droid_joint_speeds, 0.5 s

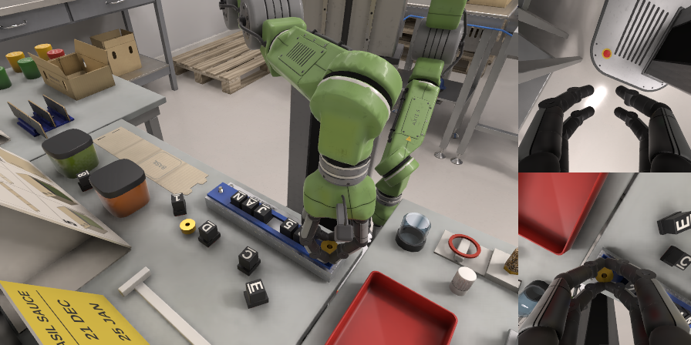R joints -40 7 74 14 40 -119 151, 466 122 899, 0 0 -100, 32 -95 0, 0, tips 19 -5 146, 18 6 146, -18 3 145, -18 -3 145. L joints -4 -56 34 74 16 -60 42, 127 195 577, 0 0 -100, -93 -36 0, 30, tips 18 23 147, 18 -23 146, -18 -23 146, -18 23 146. Torso joints 724. Base. Camera 802 169 1317, -70 -34 -64, -41 91 -3

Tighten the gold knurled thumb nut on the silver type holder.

[0.00, -0.01, 0.06, -0.07, -0.03, 0.05, 0.40, 1.00, -0.001, -0.005, 0.000, 0.000, 0.004, 0.002, 0.000, 0.007, 0.004, 0.000, -0.005, 0.004, 0.00, 0.00, 0.00, 0.00, 0.00, 0.00, 0.00, 0.76, 0.000, 0.000, 0.000, 0.000, 0.000, 0.000, 0.000, 0.000, 0.000, 0.000, 0.000, 0.000, 0.000, 0.000, 0.000, 0.000]
